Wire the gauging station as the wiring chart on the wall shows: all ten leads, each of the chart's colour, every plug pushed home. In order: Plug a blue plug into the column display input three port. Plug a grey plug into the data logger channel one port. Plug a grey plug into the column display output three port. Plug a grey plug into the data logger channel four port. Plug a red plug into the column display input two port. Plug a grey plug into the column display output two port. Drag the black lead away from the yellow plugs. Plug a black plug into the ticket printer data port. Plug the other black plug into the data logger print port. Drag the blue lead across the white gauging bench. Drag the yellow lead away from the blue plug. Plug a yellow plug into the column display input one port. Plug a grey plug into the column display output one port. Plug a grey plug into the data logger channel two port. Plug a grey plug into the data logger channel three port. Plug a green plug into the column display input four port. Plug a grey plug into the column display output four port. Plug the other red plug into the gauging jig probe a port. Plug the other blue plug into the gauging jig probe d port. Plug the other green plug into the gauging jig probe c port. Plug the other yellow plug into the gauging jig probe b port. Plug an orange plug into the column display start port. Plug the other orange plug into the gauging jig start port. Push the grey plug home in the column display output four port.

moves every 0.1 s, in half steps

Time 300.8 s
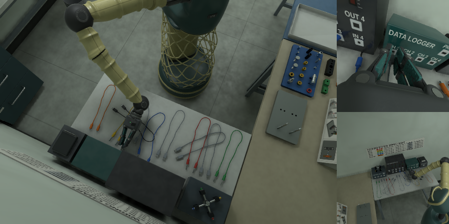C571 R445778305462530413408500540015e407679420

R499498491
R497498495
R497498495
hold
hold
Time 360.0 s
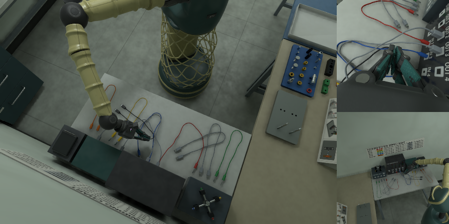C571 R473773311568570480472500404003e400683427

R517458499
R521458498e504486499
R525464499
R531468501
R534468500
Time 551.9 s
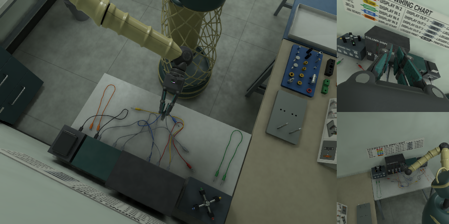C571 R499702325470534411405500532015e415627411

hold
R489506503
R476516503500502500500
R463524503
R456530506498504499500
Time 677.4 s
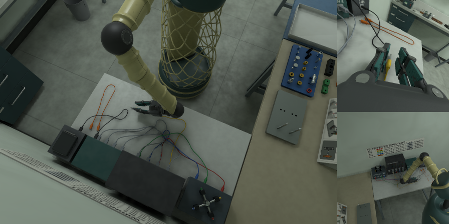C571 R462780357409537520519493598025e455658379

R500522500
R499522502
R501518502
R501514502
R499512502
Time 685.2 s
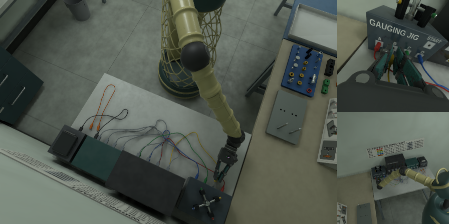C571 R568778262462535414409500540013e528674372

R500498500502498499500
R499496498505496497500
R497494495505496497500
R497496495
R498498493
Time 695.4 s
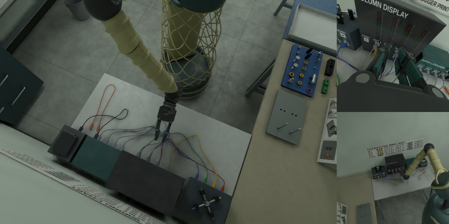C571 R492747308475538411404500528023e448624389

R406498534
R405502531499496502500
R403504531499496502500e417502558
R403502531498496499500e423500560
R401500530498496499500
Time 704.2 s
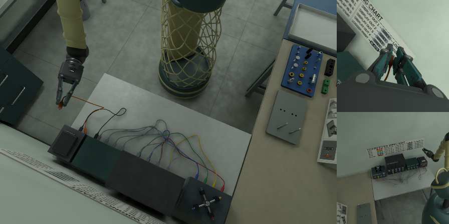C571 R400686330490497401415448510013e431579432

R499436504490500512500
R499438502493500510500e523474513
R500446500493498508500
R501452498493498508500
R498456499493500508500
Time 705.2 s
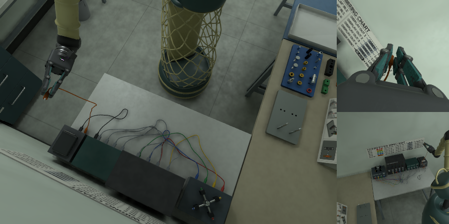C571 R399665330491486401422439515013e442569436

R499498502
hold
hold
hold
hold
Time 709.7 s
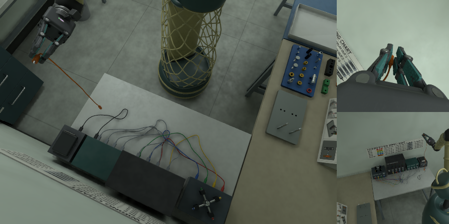C571 R416619337493474404431432523013e474546453

hold
hold
hold
hold
hold
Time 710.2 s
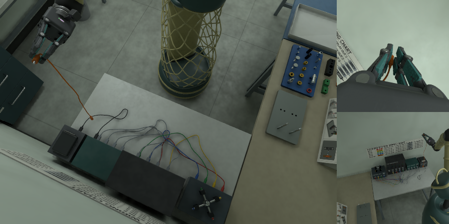C571 R416619337493474404431432523013e474546453

hold
hold
hold
hold
hold
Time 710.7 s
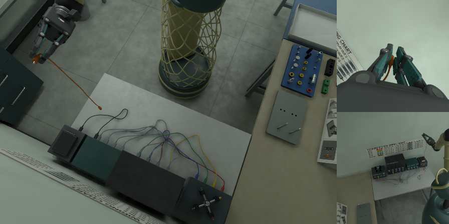C571 R416620337493474404431432523013e474546453

hold
hold
hold
hold
hold
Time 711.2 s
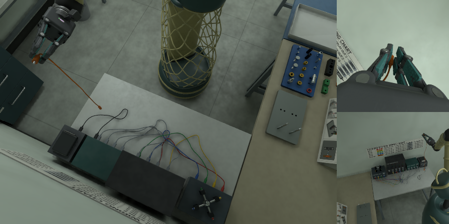C571 R416620337493474404431432523013e474546453

hold
hold
hold
hold
hold
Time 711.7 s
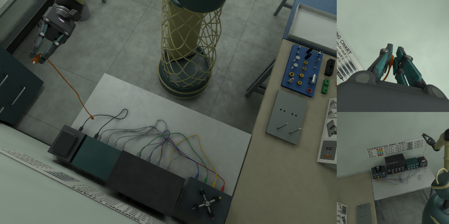C571 R416620337493474404431432523013e474546453

hold
hold
hold
hold
hold
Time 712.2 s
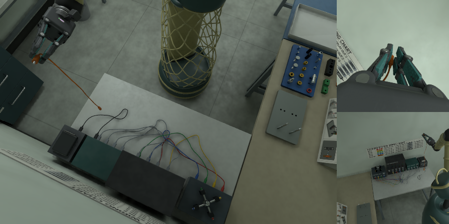C571 R416620337493474404431432523013e474546453

hold
hold
hold
hold
hold
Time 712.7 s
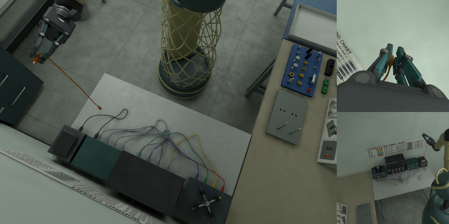C571 R416620337493474404431432523013e474546453

hold
hold
hold
hold
hold
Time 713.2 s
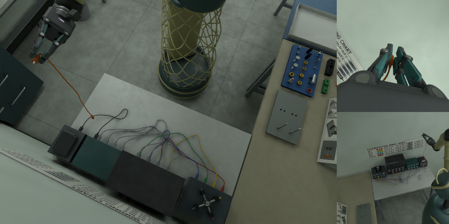C571 R416620337493474404431432523013e474546453

hold
hold
hold
hold
hold
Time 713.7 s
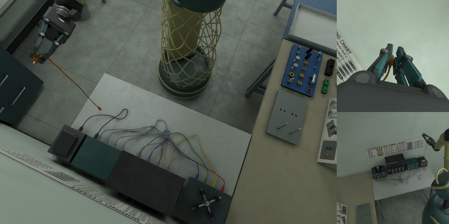C571 R416620337493474404431432523013e474546453

hold
hold
hold
hold
hold
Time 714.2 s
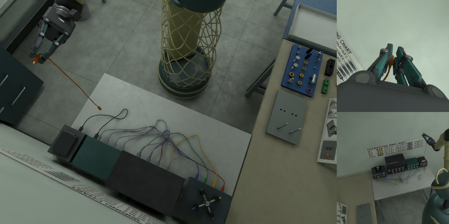C571 R416620337493474404431432523013e474546453

hold
hold
hold
hold
hold
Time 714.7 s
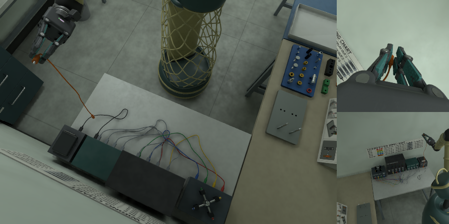C571 R416620337493474404431432523013e474546453

hold
hold
hold
hold
hold
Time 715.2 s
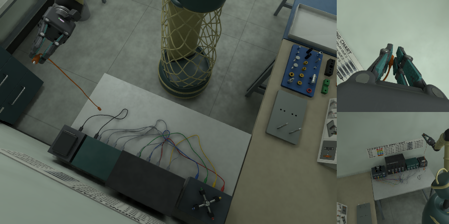C571 R416620337493474404431432523013e474546453

hold
hold
hold
hold
hold
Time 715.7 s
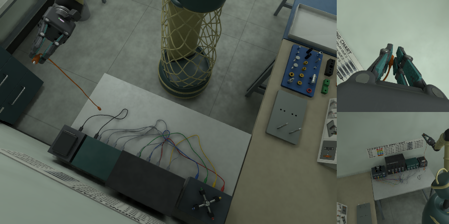C571 R416620337493474404431432523013e474546453

hold
hold
hold
hold
hold
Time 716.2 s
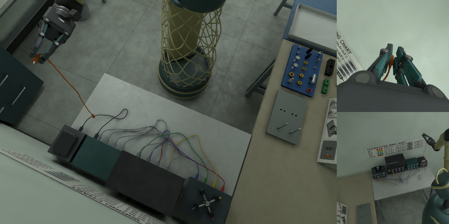C571 R416620337493474404431432523013e474546453

hold
hold
hold
hold
hold
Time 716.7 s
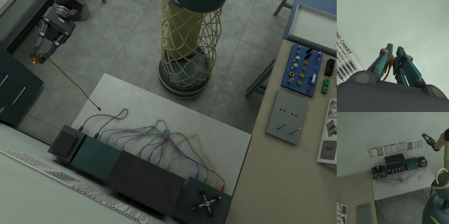C571 R416620337493474404431432523013e474546453

hold
hold
hold
hold
hold
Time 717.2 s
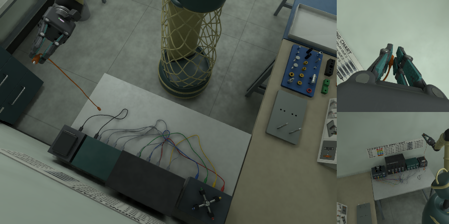C571 R416620337493474404431432523013e474546453

hold
hold
hold
hold
hold
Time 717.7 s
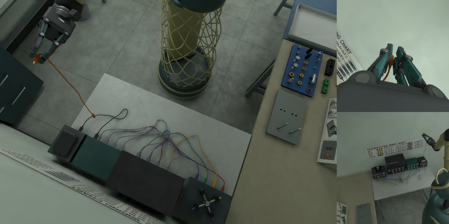C571 R416620337493474404431432523013e474546453

hold
hold
hold
hold
hold
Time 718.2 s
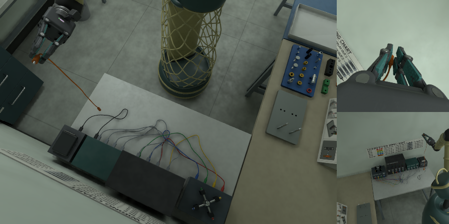C571 R416620337493474404431432523013e474546453

hold
hold
hold
hold
hold
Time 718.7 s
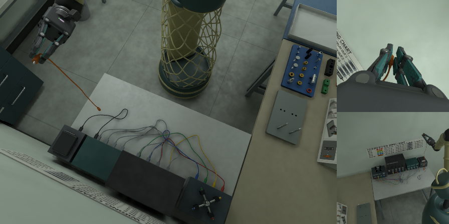C571 R416620337493474404431432523013e474546453

hold
hold
hold
hold
hold
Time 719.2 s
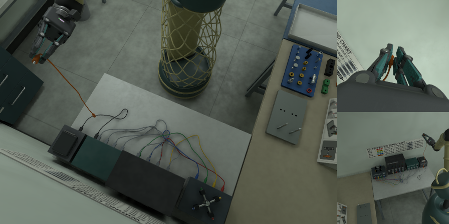C571 R416620337493474404431432523013e474546453

hold
hold
hold
hold
hold
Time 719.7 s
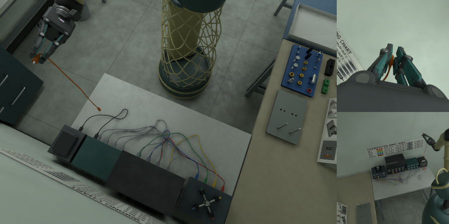C571 R416620337493474404431432523013e474546453

hold
hold
hold
hold
hold
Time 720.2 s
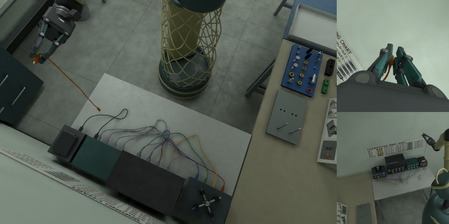C571 R416620337493474404431432523013e474546453

hold
hold
hold
hold
hold
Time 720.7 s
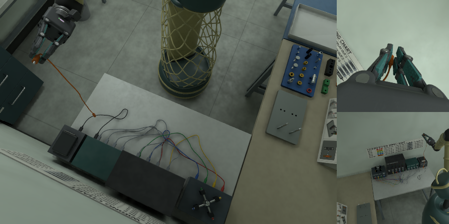C571 R416620337493474404431432523013e474546453

hold
hold
hold
hold
hold
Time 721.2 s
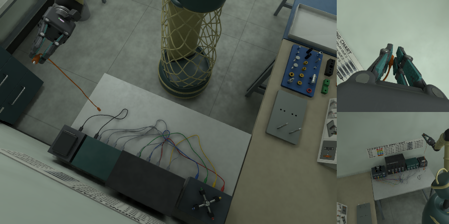C571 R416620337493474404431432523013e474546453

hold
hold
hold
hold
hold
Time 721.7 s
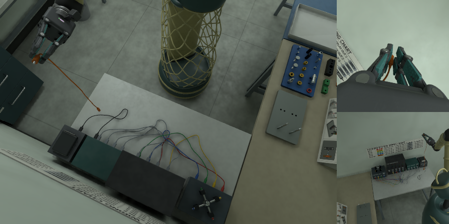C571 R416620337493474404431432523013e474546453

hold
hold
hold
hold
hold
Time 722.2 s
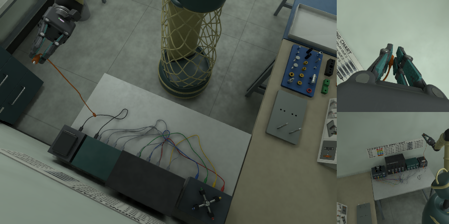C571 R416620337493474404431432523013e474546453

hold
hold
hold
hold
hold
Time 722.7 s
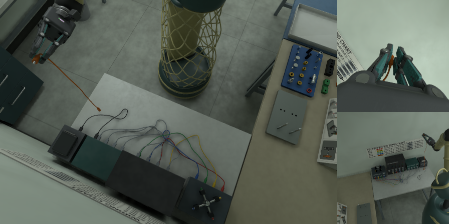C571 R416620337493474404431432523013e474546453

hold
hold
hold
hold
hold
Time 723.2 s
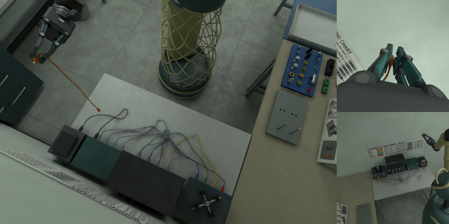C571 R416620337493474404431432523013e474546453

hold
hold
hold
hold
hold
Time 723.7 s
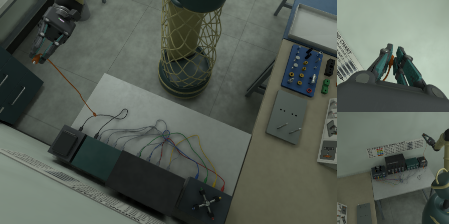C571 R416620337493474404431432523013e474546453

hold
hold
hold
hold
hold
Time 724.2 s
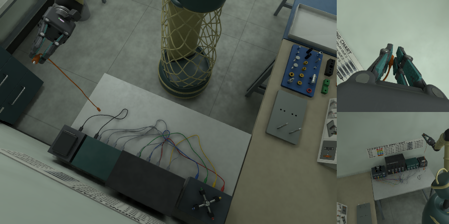C571 R416620337493474404431432523013e474546453

hold
hold
hold
hold
hold
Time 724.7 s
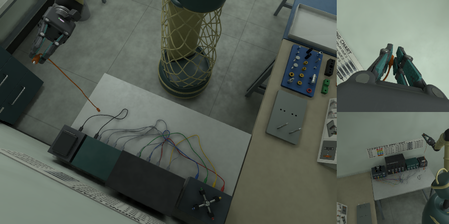C571 R416620337493474404431432523013e474546453

hold
hold
hold
hold
hold
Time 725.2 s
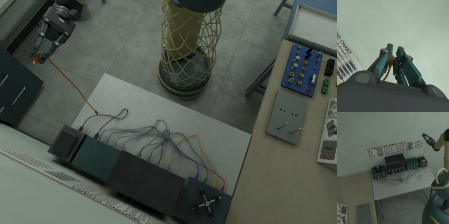C571 R416620337493474404431432523013e474546453

hold
hold
hold
hold
hold
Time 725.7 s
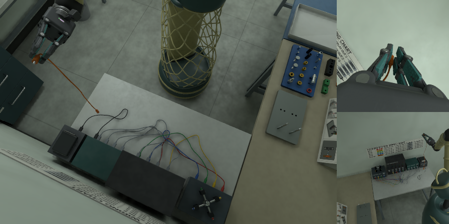C571 R416620337493474404431432523013e474546453

hold
hold
hold
hold
hold
R508498500
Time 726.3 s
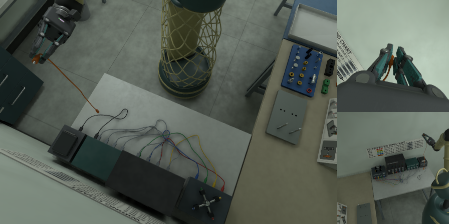C571 R416620337493474404431432523013e474546453

R517498499
R528498498
R538498499e526494497
R549496498
R557496497
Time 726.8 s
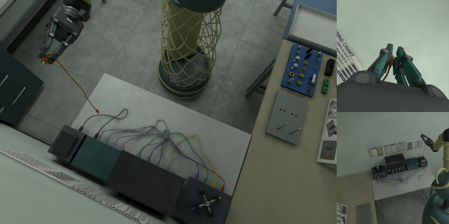C571 R424619336493474404431432523013e480544453

R571498494e546492501
R580498493
R590498488e561492498
R595498485500498500500
R596498479501496498500e560496495
